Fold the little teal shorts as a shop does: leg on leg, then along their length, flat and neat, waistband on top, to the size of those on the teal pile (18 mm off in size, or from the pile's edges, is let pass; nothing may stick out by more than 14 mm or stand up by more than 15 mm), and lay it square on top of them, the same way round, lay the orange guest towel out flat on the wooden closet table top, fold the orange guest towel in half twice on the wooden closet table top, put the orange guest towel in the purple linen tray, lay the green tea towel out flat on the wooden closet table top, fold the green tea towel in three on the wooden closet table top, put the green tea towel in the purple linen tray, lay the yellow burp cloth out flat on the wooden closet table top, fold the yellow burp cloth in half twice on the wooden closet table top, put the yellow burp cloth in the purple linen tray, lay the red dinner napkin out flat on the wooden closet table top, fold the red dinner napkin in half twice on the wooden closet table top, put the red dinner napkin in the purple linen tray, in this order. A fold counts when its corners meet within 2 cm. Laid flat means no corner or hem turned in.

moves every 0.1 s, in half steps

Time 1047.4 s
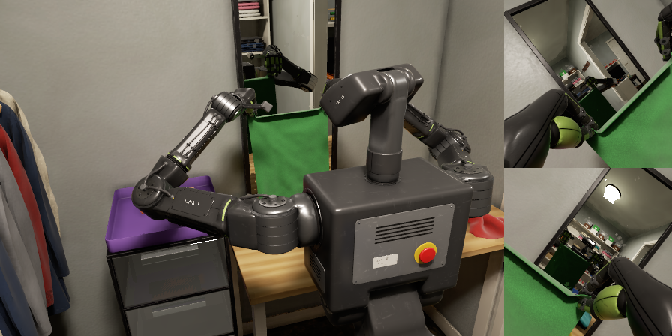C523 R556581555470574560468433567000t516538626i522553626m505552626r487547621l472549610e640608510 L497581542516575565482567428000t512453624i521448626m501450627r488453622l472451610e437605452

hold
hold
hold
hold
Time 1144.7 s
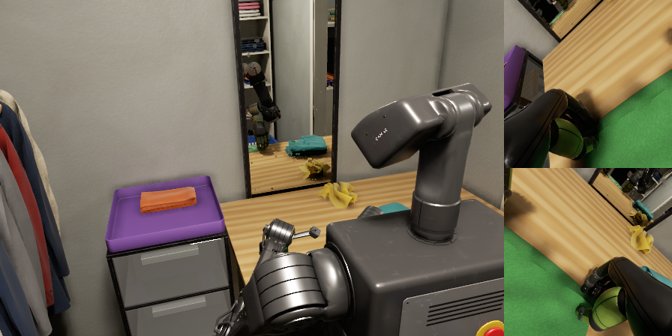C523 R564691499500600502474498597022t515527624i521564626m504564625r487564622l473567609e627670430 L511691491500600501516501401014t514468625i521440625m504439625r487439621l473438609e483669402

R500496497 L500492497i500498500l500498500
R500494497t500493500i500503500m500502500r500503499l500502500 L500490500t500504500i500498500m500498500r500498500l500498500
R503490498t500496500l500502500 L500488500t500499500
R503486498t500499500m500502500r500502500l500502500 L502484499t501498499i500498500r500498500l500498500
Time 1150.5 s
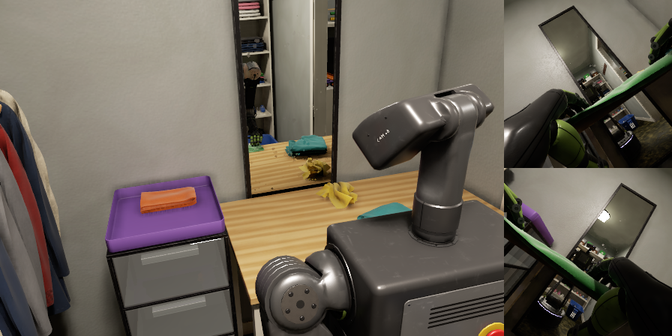C523 R566703477460553575475415546084t515497625i521596625m505597625r487597622l472598606e615680363 L517703464506553585496585447085t515503624i521403626m504404625r487403621l472402606e517679340

R499500508i501500501
Lm499500500
Rm499499501
hold
Rt500501500i499499500r500499500l500499500 Lt500499500i500501500m500501500r500501500l500501500
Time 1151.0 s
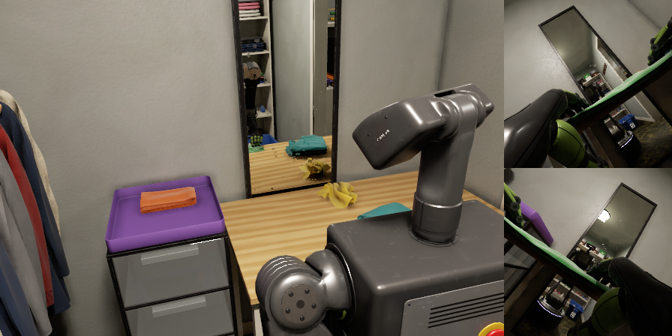C523 R566703478460553575475415546085t515497625i522597625m504597626r487597622l472598606e616680364 L516703465506553585496585447085t515503624i521403626m504403625r487403621l472402606e517679340

R500498503t501504501i499498501m500498500r500494500l500495502 L501498502
R500496503t500501500i500498500r500499500l500501500 L500494503t500498500i500502500m500502500r500502500l500501500
R500494503t500503500i500498500m500500499r500496500l500497501e515502504 L500492503l500502501
R500492503t500499499i500500499m500498499r500498500l500498501 L500490503t500496500i500503500m500504500r500504500l500503502
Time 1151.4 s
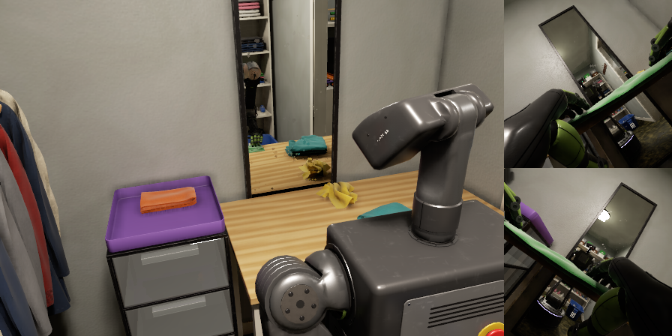C523 R566702478460553575475415547080t515499625i521595626m504595626r487594622l472596607e617680364 L516702465506553585497585447081t515501624i521405626m504405625r487405621l472404606e517679340

R501490502t500503500i500497500m500496500 L501488502t500493501m500502500r500506500l500504502
R500486500t500503500m500498500r500496500l500497501 L501488502t500497500m500502500r500503500l500506502
R499488496t500502500m500497500r500498500l500499500 L500488503t500495500i500504500m500505500r500505500
R498488494t500507500i500492500m500491500r500492500l500494501 L501488504t500493500i500508500m500509500r500505500l500507501
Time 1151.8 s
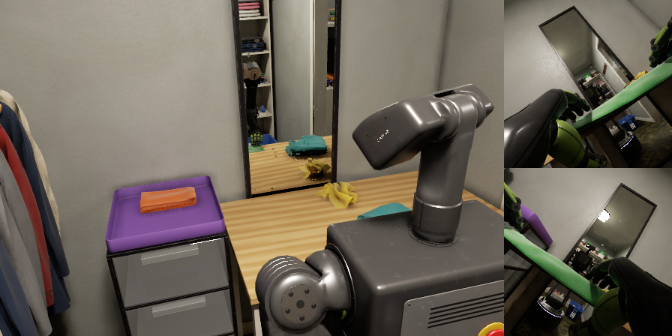C523 R566700478460553575475415547075t515502625i521592626m504592625r487590622l473591608e619680364 L517700465506553585496585447073t515496624i521408626m504409625r487410621l472411609e516679339

R500486493t500510500i500489500m500488500r500495500l500492501 L501488504t500491500i500511500m500511500r500505500l500506500
R500486493t500511500i500489500m500488500r500492500l500492501 L501488504t500493500i500511500r500508500l500505500
R499488496t500510500i500490500m500494500r500494500l500494500 L501488504t500499500i500501500m500501500l500503500
R499490498t500510500i500493500m500493500r500492500l500492500 L502488503t500489499i500504500m500503500r500508500l500504500
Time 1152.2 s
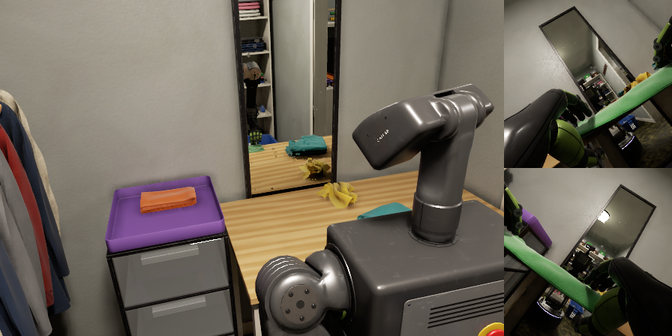C523 R566697477460553575475415547050t515514625i521579626m504579625r487582622l473582609e620680362 L517697466506553585497585447054t515488625i521420626m504419625r487418621l473417609e514680339

R500490500t500509500i500495500r500490500l500495500 L501488502t500494500i500505500m500508500r500507500l500505500
R498490501t500505500i500494500m500492500l500492500 L501490502t500499500i500502500m500502500r500504500
R498490501t500504500i500494500m500495500r500495500 L501492502t501490498i500508499m500505499r500505500l500506500
R497492502t500507500i500491500m500492500r500495500l500492500 L501492502t500493500i500509500m500508500r500508500l500508500
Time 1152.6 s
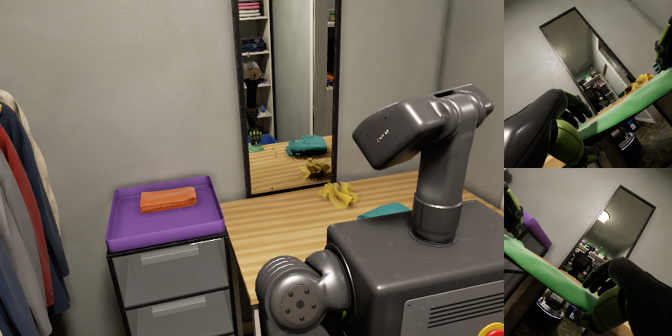C523 R565695476460553575475415547034t515522625i521571626m504571625r487572622l473573609e621680362 L517695466506553585497585447043t515481624i521423625m504423625r487425621l473423609e514680339

R498492501t500505500m500495500r500495500 L501492502t500490500i500512500m500512500r500512500l500512500
R498492501t500508500i500494500m500492500r500492500l500495500 L501494502t499492501i500511500m500511500r500512500l500508500
Ri500494500m500495500l500495500 L501494502t500491500i500506500m500510500r500505500l500505500
R499496498t500505500i500494500m500495500r500494500l500495500 L501494502t500497500i500506500m500505500r500505500l500505500
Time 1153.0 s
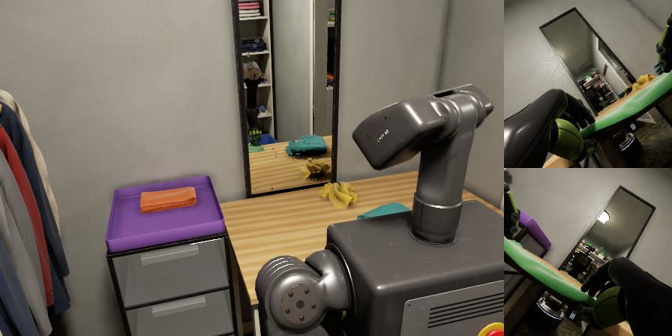C523 R565694476460553575475415547018t515530625i521563626m504563625r487564622l472567609e621680362 L517694466506553585496585447017t515469624i521437625m504437625r487438622l473434609e513680339

R499496498t500506500i500494500m500495500r500494500l500495500 L501494502t500497500i500505500m500505500r500505500l500505500
R500496500t500506500i500495500m500495500r500494500l500495500 Lt500496500i500506500m500505500l500505500
Rt500503499i500497499m500499500r500493500l500493500 Ll500504500
Rt500510497i500493498m500497499r500493500l500492500 Lt500494500
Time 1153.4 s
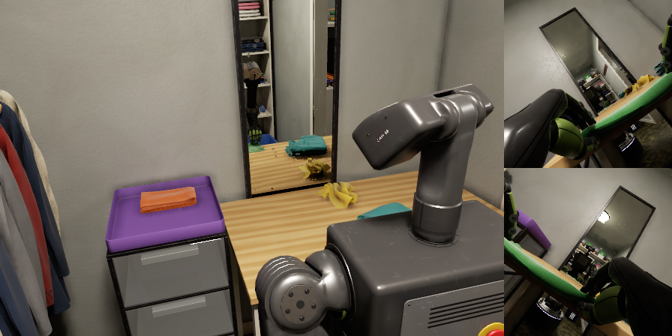C523 R565693476460553575475415547009t515534625i521557626m504560626r487557622l472560609e622680362 L518693466506553585496585447012t516468625i521441626m504441626r487443622l473440609e513680339

Rt501516495i499490497m500495498r500494500l500493500 Lt501485495i499509497m500505498r500506500l500507500
R500500500t501519494i499489497m500493498 Lt502474489i499515494m500508496r500507500l500507500
Rt501516494 L501498502t503466483i499521491m501511495l500506500
Rr500498499l500499500
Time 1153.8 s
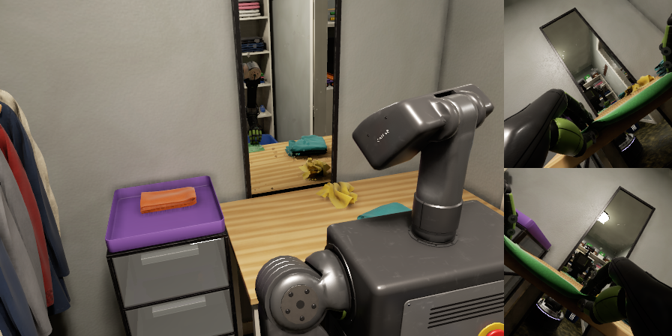C523 R565693476460552575475415546002t516539624i521555626m504557625r487552622l472553609e621680362 L518693466506553585497585447000t517459623i519443626m504444625r487448622l472447609e513680339

R500500500t501516494i500489496m500495498l500499500 L501498502t503471485m501509496
R501494502 L500492503r501502500l500501500
R500488503l500499500 L498486504i504522491m500509496
R498478504r501499500 L498476507
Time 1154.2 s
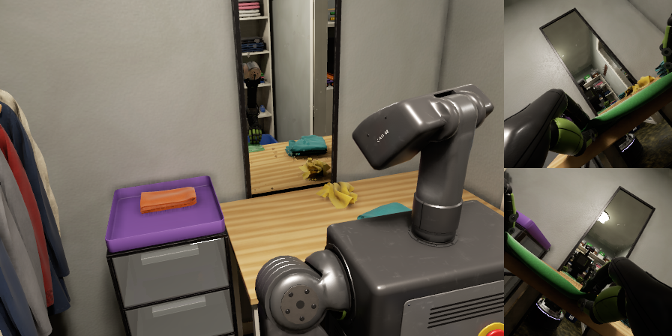C523 R565692476460553575475415547001t516539624i522555626m503556625r487551621l472552609e622680362 L518691467506553585496585447000t516458623i516443626m504445625r488450622l472449609e512680339

R498470507 L498470507r500502499l500501500
R498470507r500499500 L498470504t503471485m501510496
R498474504 L498476504
R498484501 L498484504i503523490
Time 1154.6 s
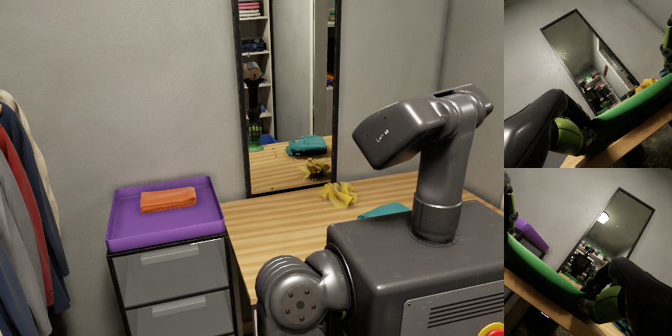C523 R564686477460553575475415547001t516539624i522555626m503556625r487550622l472552609e626680364 L517686467506553585496585447000t517458623i517443626m503446625r487451622l472449609e507680340

Lm501510495r500502500l500501500
R501498502
L500500500t502470484
Lm502510495
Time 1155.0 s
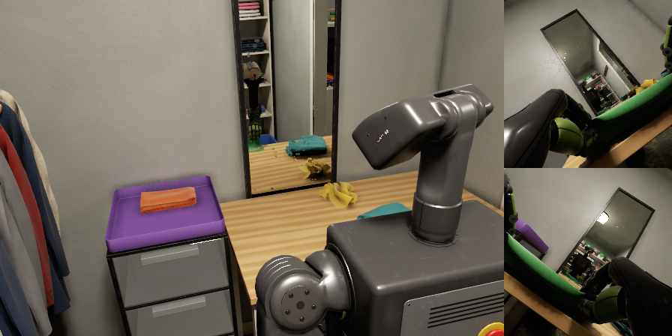C523 R564685477460553575475415547001t516539624i522555626m503556625r487550622l472552609e626680364 L517685468506553585496585447000t518458623i519443626m503446626r487452622l473450609e507680340

hold
R500496503 L500496503
R499488506497500500500 L500488507497500500500
R498478511494500499500 L499478513494500499500
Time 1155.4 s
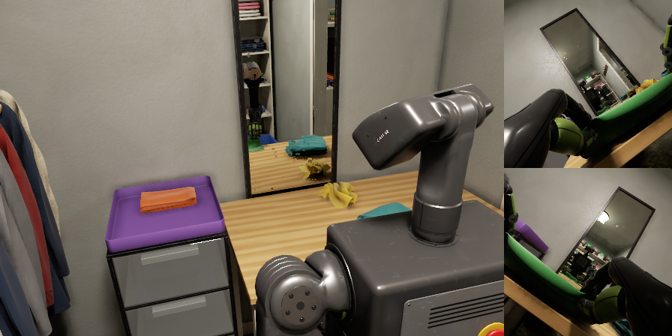C523 R564684478460554574475416548001t516539624i522555626m503556625r487550622l472552609e627680365 L517683468506554584497584446000t518458623i519443626m504446626r487452622l473450609e505680340

R497468517493500498500 L496468518493500498500
R497462520492500499500 L494462519492500499500
R497462522492500499500 L494460522492500499500
R495462524490500497500 L492460523492500499500
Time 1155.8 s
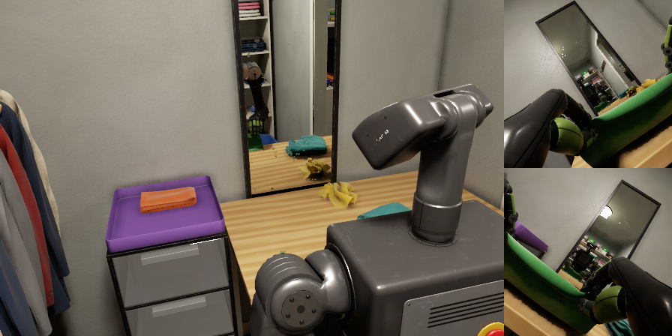C523 R564676482461559571474419553001t516539624i522555626m503556625r487550622l472552609e635681375 L516676473507559581498581441000t518458623i519443626m504446626r487452622l473450609e493680347

R496462525489500498500 L493462525490500497500
R496462528489500498500 L497462527489500498500
R494464529489500498500 L497464530489500498500
R492462530489500498500 L494464532488500497500
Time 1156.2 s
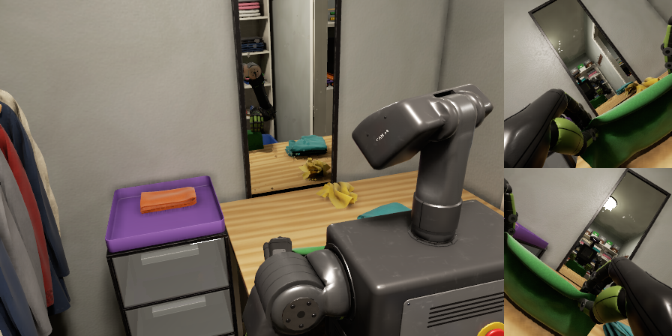C523 R562669488462565566473424559001t516539624i522555626m503556625r487550622l472552609e640680390 L515668478508565576499576435000t518458623i519443626m504446626r487452622l473450609e482679358

R494464532488500497500 L492464530488500497500
R494462529488498497500 L494460526489500498500
R495458521489500498500 L497458520489500498500
R498454514490500497500e502482560 L498454514489500498500
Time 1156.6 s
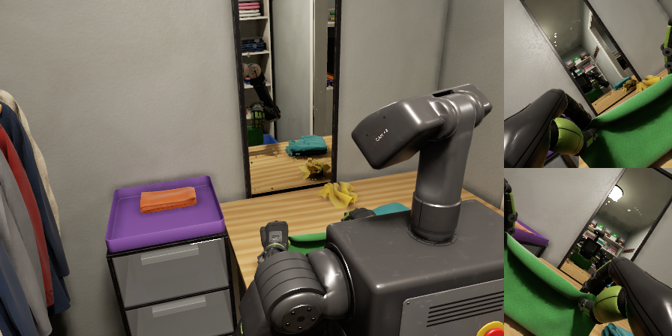C523 R561661493463571560471430566001t516539624i522555626m503556625r487550622l472552609e641678405 L514660484509571570501570428000t518458623i519443626m504446626r487452622l473450609e475676371

R497450510490500497500e501480559 L497450510490500497500
R499446508492500499500e495480558 L499446508490500497500
R498444507492500499500 L499446508492500499500
R498444504492500499500 L499444506492500499500
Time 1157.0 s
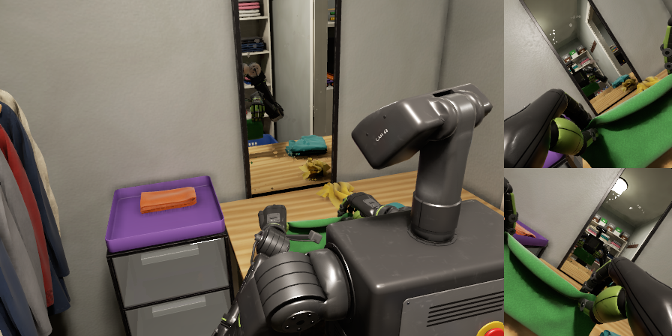C523 R561650495465576555470435570001t516539624i522555626m503556625r487550622l472552609e640673418 L513650486510576565502565424000t518458623i519443626m504446626r487452622l473450609e472672383

R500442500493500498500 L498442501492500499500
R502444499494500499500 L502444499494500499500e487472549
R503446498496500501500 L500446497497502500500e489474545
R503446498497500500500 L500446497497500500500e493476545
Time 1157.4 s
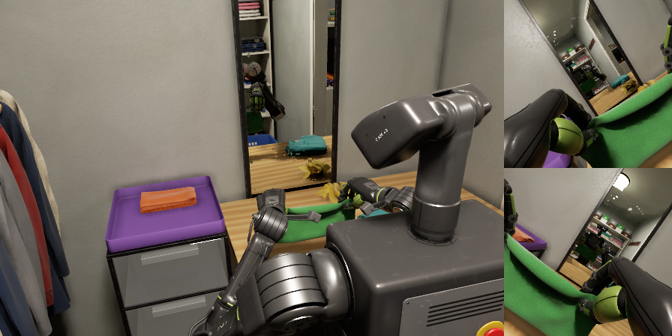C523 R561639495465578552470439573001t516539624i522555626m503556625r487550622l472552609e636669428 L513638486511578561502562421000t518458623i519443626m504446626r487452622l473450609e469666393

R502446496496500498500 L501442494496500498500e497474547
R504446495 L500444493
R504456495 L500456493497500500500
R502470493 L501470494
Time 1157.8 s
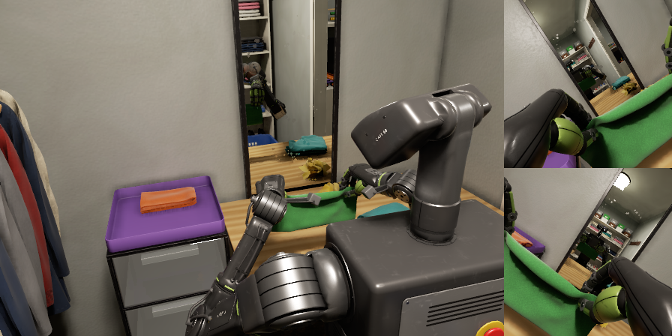C523 R561629495466579550469440574001t516539624i522555626m503556625r487550622l472552609e633664436 L513628485511580560502560420000t518458623i519443626m504446626r487452622l473450609e469661402

R502484496
hold
hold
hold
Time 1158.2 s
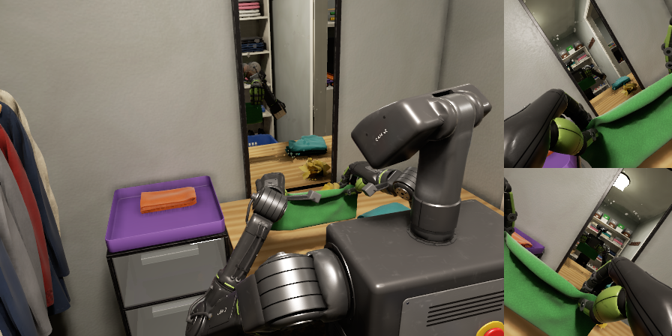C523 R561628494466579550469440574001t516539624i522555626m503556625r487550621l472552609e632663438 L513628485511580559502560420000t518458623i519443626m504446626r487452622l473450609e469660403

hold
L500496497
R502498496
hold
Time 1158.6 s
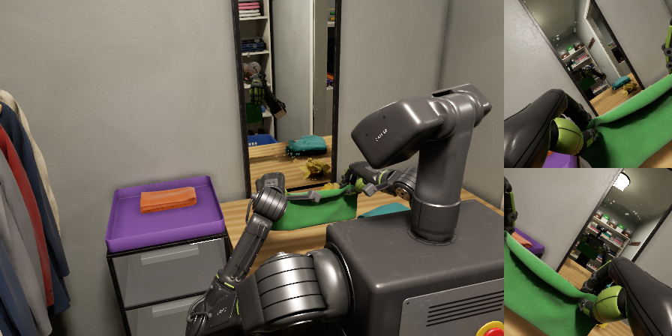C523 R561628494466579550469440574001t516539624i522555626m503556625r487550621l472552609e632663437 L513627485511580559502560420000t518458623i519443626m504446626r487452622l473450609e469660403

L500498497
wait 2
B501501500
B504506501
B510515502
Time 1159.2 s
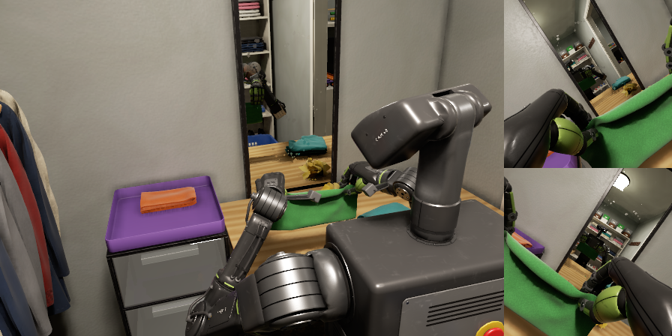C523 R561628494465579550469440574001t516539624i522555626m503556625r487550621l472552609e631663438 L513627485511580560502560420000t518458623i519443626m504446626r487452622l473450609e468660404

R496498501499500498500 B517524503
B522532505
B527539506
B531545507
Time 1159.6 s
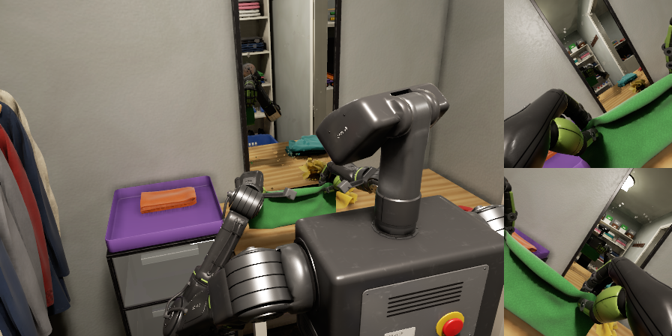C523 R544628500465580549468440574001t516539624i522555626m503556625r487550621l472552609e616663445 L496627490510580560504560420000t518458623i519443626m504446626r487452622l473450609e453660408

B535550507
B537554507
B538556508
R498498497 B538556508
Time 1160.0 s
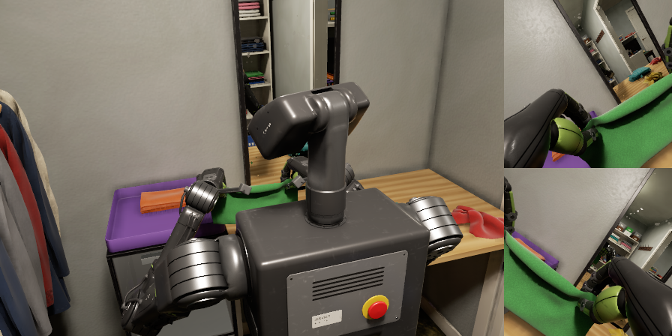C523 R516628511464580549467440573001t516539624i522555626m503556625r487550621l472552609e589663457 L468628500509580560505560420000t518458623i519443626m504446626r487452622l473450609e426660416

B538555508
B537553508
B534550507
B531545506
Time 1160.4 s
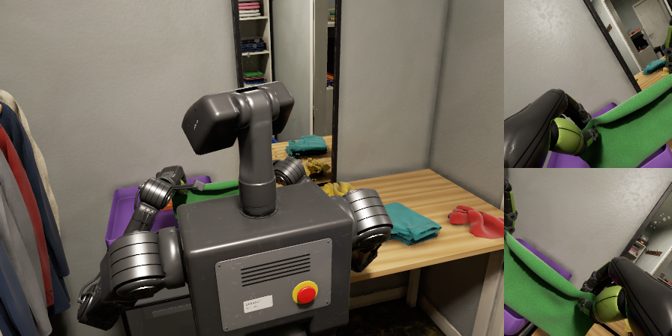C523 R486628520463580548465440572001t516539624i522555626m503556625r487550621l472552609e561663468 L439628508508580560507560420000t518458623i519443626m504446626r487452622l473450609e400660424

B527538505
B522531505
B516523504
B510515502
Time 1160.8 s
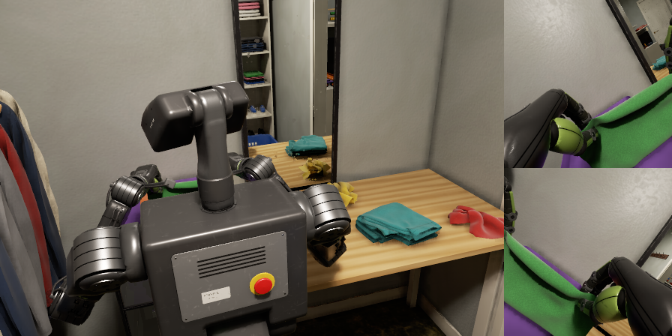C523 R468628526463580547464441572001t516539624i522555626m503556625r487550621l472552609e544663474 L421628513507580560508560420000t518458623i519443626m504446626r487452622l473450609e383660428

hold
hold
hold
hold
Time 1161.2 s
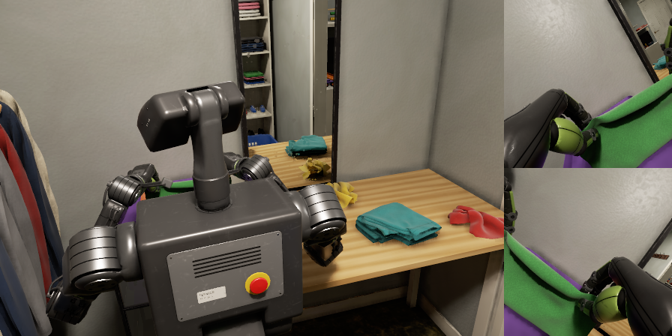C523 R467628526462580547464440572001t516539624i522555626m503556625r487550621l472552609e542663475 L420627513507579560508560420000t518458623i519443626m504446626r487452622l473450609e381660429

hold
hold
hold
hold
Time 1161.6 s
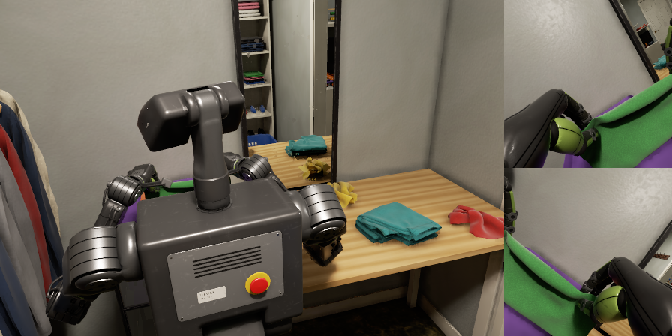C523 R467628526462580547464440572001t516539624i522555626m503556625r487550621l472552609e542663475 L419628513507580560508560420000t518458623i519443626m504446626r487452622l473450609e381660428

hold
hold
hold
hold
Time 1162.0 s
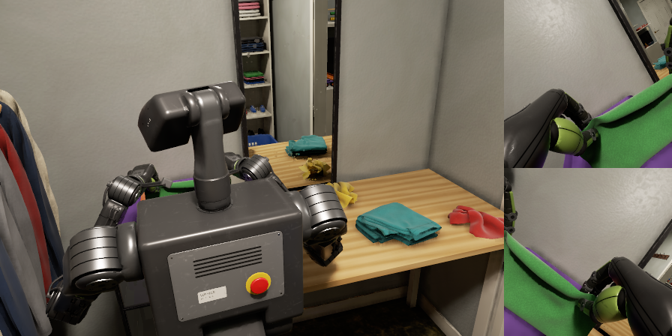C523 R467628526462580547464440572001t516539624i522555626m503556625r487550621l472552609e542663475 L420627513507580560508560420000t518458623i519443626m504446626r487452622l473450609e381660428

hold
hold
hold
hold
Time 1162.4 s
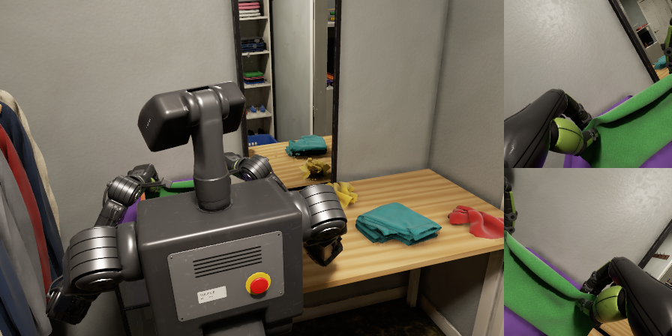C523 R467628526462580547464440572001t516539624i522555626m503556625r487550621l472552609e542663475 L420627513507580560508560420000t518458623i519443626m504446626r487452622l473450609e381660428

hold
R490498507 L490498507
R477498517 L479498518
R464498526497502500500 L462500530497502500500
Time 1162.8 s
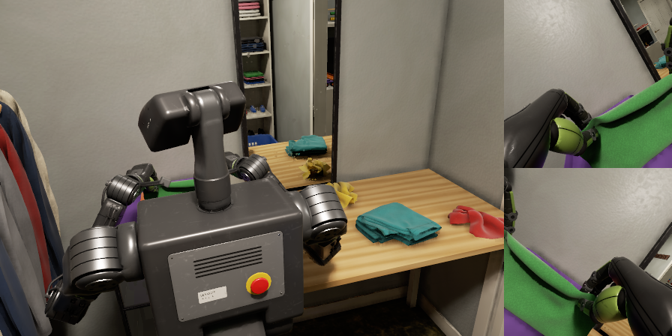C523 R465628528462580547464440572001t516539624i522555626m503556625r487550621l472552609e540662476 L418627515507580560508560420000t518458623i519443626m504446626r487452622l473450609e380660428

R458498533 L453502537
R454500539497502500500 L451500541499502498500
R457502539 L455500543499502498500
R462502540500502500500 L459502542498502501500
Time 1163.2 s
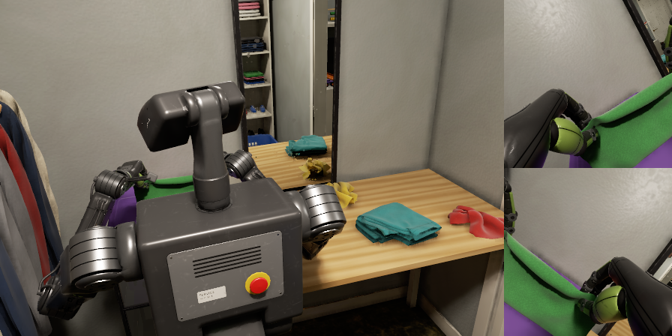C523 R454629537464581546464443574001t516539624i522555626m503556625r487550621l472552609e529659480 L406629525509581558507557418000t518458623i519443626m504446626r487452622l473450609e376655429

R465504540498504501500 L462502540498502501500
R468504541e483478520 L463502542499502498500
R466504542500502500500e496466528 L466506545499502498500
R467508546499502498500e502460533 L467510549
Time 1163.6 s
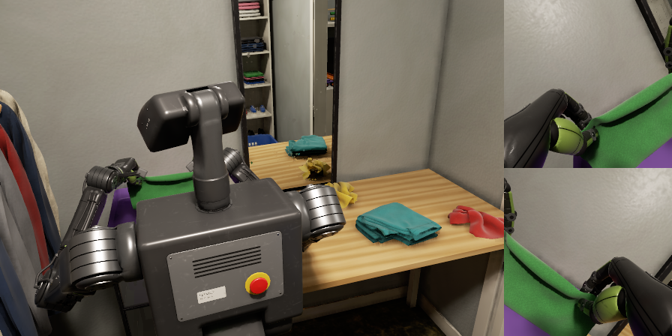C523 R447630545465582545466443575001t516539624i522555626m503556625r487550621l472552609e527655484 L399630534510582556506556417000t518458623i519443626m504446626r487452622l473450609e375653431

R467512549498502501500e493464528 L466510552498502501500
R467516549498502501500e485470521 L466514552
R470516547e488466521 L468516551499500498500
R475518541498500501500e489474515 L475520543499500498500
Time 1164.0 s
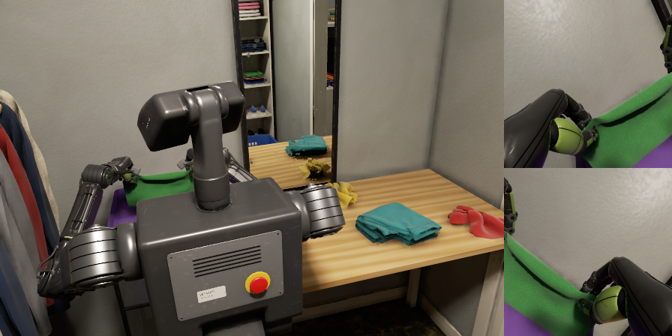C523 R439634556466583545466445576001t516539624i522555626m503556625r487550621l472552609e525647489 L391634545511583555505555417000t518458623i519443626m504446626r487452622l473450609e376649436

R482520533498502501500e483486507 L482518536498502501500
R488520521497502500500 L489518525498502501500
R493518515 L496518515
R498518511498500501500 L499518508499500498500
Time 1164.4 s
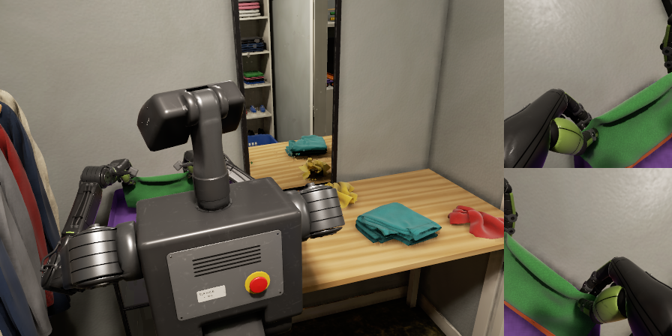C523 R436639562466584543467446578001t516539624i522555626m503556625r487550621l472552609e522645490 L388638552512584554504554416000t518458623i519443626m504446626r487452622l473450609e377647439

R500520510498500501500 L499518506
R500520507 L499520506497498500500
R502520506497500500500 L501522504
R501520504 L502518503
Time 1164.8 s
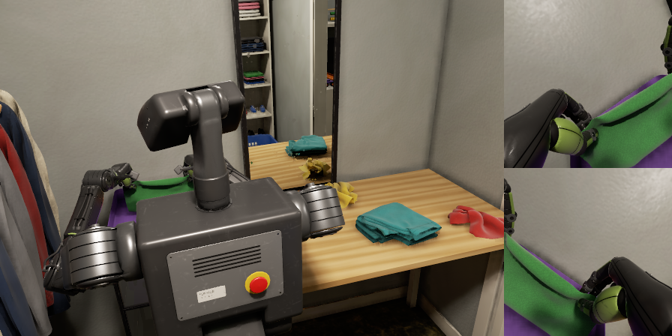C523 R435644564466584542467448578001t516539624i522555626m503556625r487550621l472552609e521646489 L388643553512584552505552415000t518458623i519443626m504446626r487452622l473450609e378648439

R502518503 L502516503497500500500
R503516500497500500500 L503514500
R505512496 L503512498497500500500
R505508489496500498500 L503512490496500501500
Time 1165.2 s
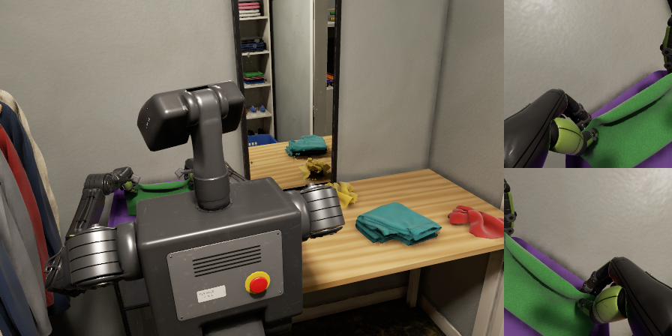C523 R435647564466585540467449579001t516539624i522555626m503556625r487550621l472552609e521648489 L388647554512585551505551414000t518458623i519443626m504446626r487452622l473450609e378649439

R505508484494500499500 L502508486494500499500
R506506481494500499500 L504506482494500499500
R506508478494500499500 L506504478496500498500
R507506472494500499500 L507504472494500499500
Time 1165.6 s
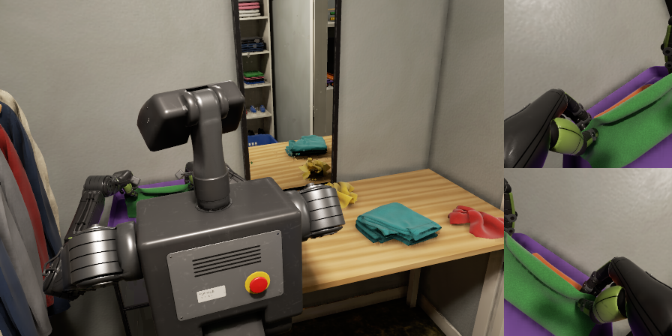C523 R436650561467587537466453581001t516539624i522555626m503556625r487550621l472552609e522649488 L388649550513587548506547412000t518458623i519443626m504446626r487452622l473450609e378650437

R509506469493500498500 L508504467492500499500
R509504469493500498500 L508504467
R508506470494500499500 L509508469494500499500
R509512471494500499500 L506512471494500499500
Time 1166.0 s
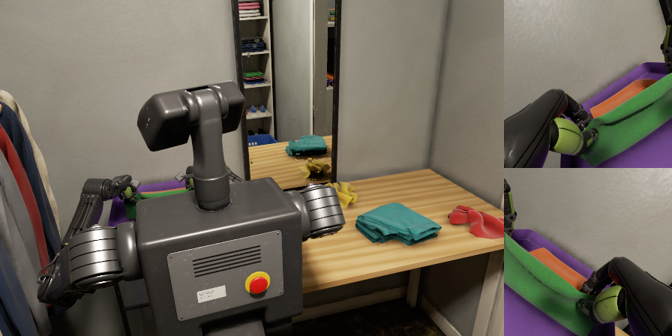C523 R437652554468589533466457583001t516539624i522555626m503556625r487550621l472552609e524652486 L390651543514589544506543410000t518458623i519443626m504446626r487452622l473450609e376652433

R507516472494500499500 L504514472494500499500
R506518474494500499500 L507518475494502499500
R508520477 L508520477496502498500
R507518480496500498500 L506520478496500498500
